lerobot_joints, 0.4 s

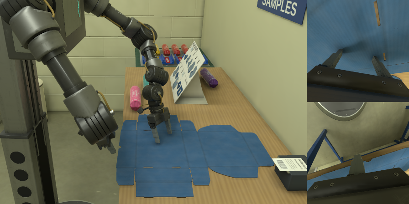R joints 37 20 -116 104 -5 -67 117, 265 -41 7, 33 22 -92, -13 97 19, 0. L joints 56 16 -108 79 -36 -34 106, 481 78 17, 27 -18 -95, 55 83 0, 90. Torso joints 939. Base. Camera 456 -1122 757, -2 90 -43, 100 3 3
{"right_j1.pos": 36.8, "right_j2.pos": 19.6, "right_j3.pos": -115.6, "right_j4.pos": 103.7, "right_j5.pos": -5.3, "right_j6.pos": -66.9, "right_j7.pos": 116.8, "right_grip.pos": 0, "left_j1.pos": 55.8, "left_j2.pos": 16.2, "left_j3.pos": -107.7, "left_j4.pos": 79.3, "left_j5.pos": -36.0, "left_j6.pos": -34.0, "left_j7.pos": 106.3, "left_grip.pos": 82, "t1.pos": 939.2, "forward.pos": 0.0, "left.pos": 0.0, "turn_left.pos": 0.0}

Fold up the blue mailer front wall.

{"right_j1.pos": 37.3, "right_j2.pos": 19.0, "right_j3.pos": -115.4, "right_j4.pos": 100.7, "right_j5.pos": -6.5, "right_j6.pos": -64.1, "right_j7.pos": 117.9, "right_grip.pos": 0, "left_j1.pos": 55.3, "left_j2.pos": 15.9, "left_j3.pos": -108.0, "left_j4.pos": 78.3, "left_j5.pos": -36.0, "left_j6.pos": -33.4, "left_j7.pos": 106.0, "left_grip.pos": 82, "t1.pos": 938.1, "forward.pos": -0.1, "left.pos": 0.0, "turn_left.pos": 0.0}
